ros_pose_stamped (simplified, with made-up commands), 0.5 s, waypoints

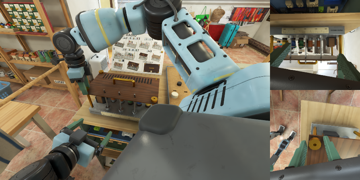R 569 -266 1005, 0 0 -100, 68 -73 0, 39. L 411 -170 954, 33 -83 -45, 94 26 20, 110. Base. Head -55 40. Camera 159 -70 1329, 44 -63 -64, -82 -57 0
right_pose: {position: {x: 0.5695, y: -0.2662, z: 1.0047}, orientation: {x: 0.931, y: 0.365, z: 0.000, w: 0.000}}
right_gripper: {position: 0.0393}
left_pose: {position: {x: 0.4113, y: -0.1695, z: 0.9545}, orientation: {x: 0.557, y: 0.645, z: -0.243, w: 0.464}}
left_gripper: {position: 0.1100}
base: {forward: 0.0000, left: 0.0000, turn_left: 0.000}
head: {pan: -0.960, tilt: 0.697}

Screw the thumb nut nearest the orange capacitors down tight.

right_pose: {position: {x: 0.5695, y: -0.2661, z: 1.0047}, orientation: {x: 0.883, y: 0.469, z: 0.000, w: 0.000}}
base: {forward: 0.0001, left: 0.0000, turn_left: 0.000}
head: {pan: -0.958, tilt: 0.697}
